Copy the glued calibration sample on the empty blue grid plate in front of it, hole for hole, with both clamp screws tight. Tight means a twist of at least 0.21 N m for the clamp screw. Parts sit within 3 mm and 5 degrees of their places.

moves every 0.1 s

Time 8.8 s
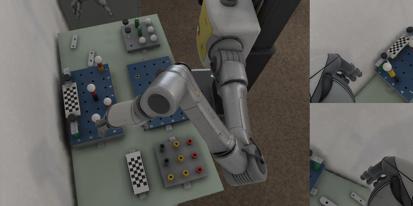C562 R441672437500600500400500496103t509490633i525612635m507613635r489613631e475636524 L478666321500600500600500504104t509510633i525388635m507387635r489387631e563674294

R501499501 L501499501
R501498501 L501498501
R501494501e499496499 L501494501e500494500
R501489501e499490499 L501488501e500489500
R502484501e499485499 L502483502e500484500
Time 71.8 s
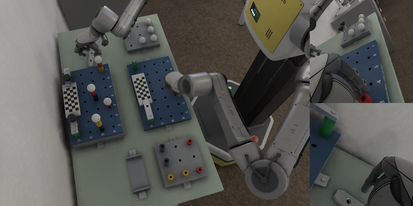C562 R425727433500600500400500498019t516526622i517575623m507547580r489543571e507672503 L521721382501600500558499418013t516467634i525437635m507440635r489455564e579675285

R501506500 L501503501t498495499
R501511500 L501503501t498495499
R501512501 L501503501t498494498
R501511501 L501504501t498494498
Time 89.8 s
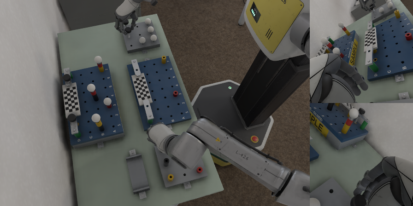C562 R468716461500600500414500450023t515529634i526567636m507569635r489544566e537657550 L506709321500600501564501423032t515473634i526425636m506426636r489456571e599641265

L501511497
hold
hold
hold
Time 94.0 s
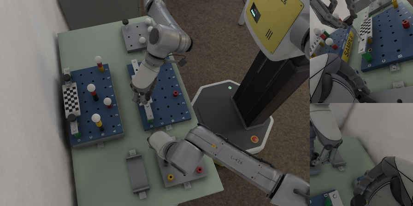C562 R492697362500600500436500423022t515529634i526567636m507569635r489545564e499666468 L506719320500600500565500424013t516465634i526437636m506436635r489455564e599647267

hold
hold
R501498502 L501499502
hold
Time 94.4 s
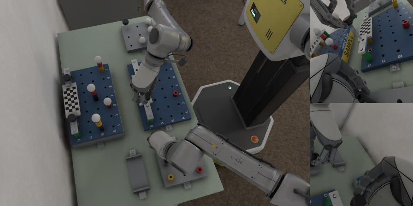C562 R492697362500600500436500423022t515529634i526567636m507569635r489545564e499666468 L506719320500600500565500424013t516465634i526437636m506436635r489455564e599647267

R501499502
hold
hold
R501500501501500500500
R501502501502500500500
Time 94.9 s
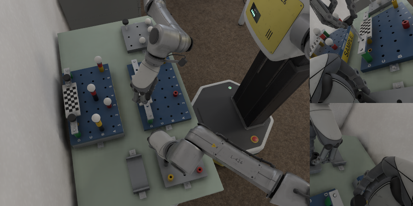C562 R492697362500600501436500423022t515529634i526567636m507569635r489545564e499666468 L506719320500600500565500424013t516465634i526437636m506436635r489455564e599647267

R501503501
R501503501
R501504502
R501505502
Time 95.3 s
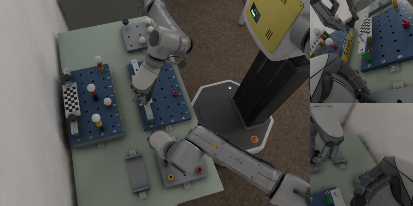C562 R492700362500600502436501423022t515529634i526567636m507569635r489545564e499667468 L506719320500600500565500424013t516465634i526437636m506436635r489455564e599647267

hold
hold
hold
R500503500
R500508500
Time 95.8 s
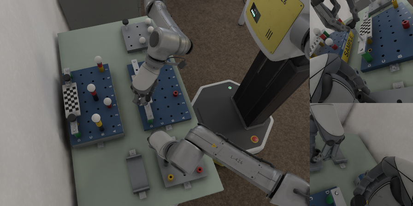C562 R492700362500600502436501423022t515529634i526567636m507569635r489545564e499668468 L506719320500600500565500424013t516465634i526437636m506436635r489455564e599647267

R500514501
R500516501
R500517501
R501515502
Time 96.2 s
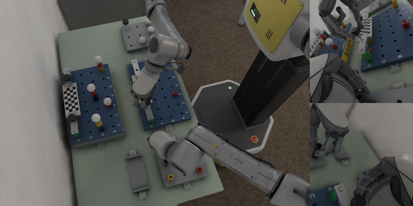C562 R492708362500600502436501423022t515529634i526567636m507569635r489545564e501672468 L506719320500600500565500424013t516465634i526437636m506436635r489455564e599647267

R501511502
R501507501
R501504501
R501503501
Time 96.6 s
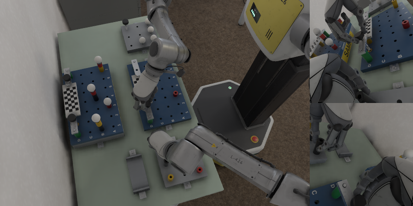C562 R492712362500600502436501423022t515529634i526567636m507569635r489545564e503674469 L506719320500600500565500424013t516465634i526437636m506436635r489455564e599647267

hold
hold
hold
R501499501500502500500t501505499i499496499m500499500 L501493501
